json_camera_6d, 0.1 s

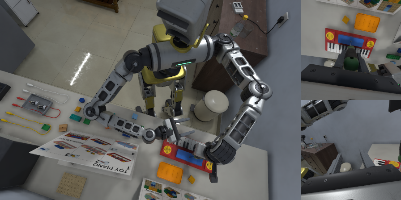R 193 127 744, 96 -20 21, 27 89 -37, 54. L 227 254 687, -5 40 92, -93 -35 9, 32. Base. Camera 937, 6 -40 -92
{"right": {"position": [0.193, 0.127, 0.744], "rotation": [0.112, -0.411, -0.905, 0.270, 0.889, -0.370], "gripper": 0.054}, "left": {"position": [0.227, 0.254, 0.687], "rotation": [-0.356, 0.850, -0.387, -0.933, -0.348, 0.094], "gripper": 0.032}, "base": [0.000, 0.000, 0.000]}

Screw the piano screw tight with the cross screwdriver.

{"right": {"position": [0.193, 0.128, 0.744], "rotation": [0.112, -0.410, -0.905, 0.270, 0.889, -0.370], "gripper": 0.054}, "left": {"position": [0.227, 0.256, 0.690], "rotation": [-0.770, 0.566, -0.295, -0.636, -0.720, 0.277], "gripper": 0.023}, "base": [0.000, 0.000, 0.000]}
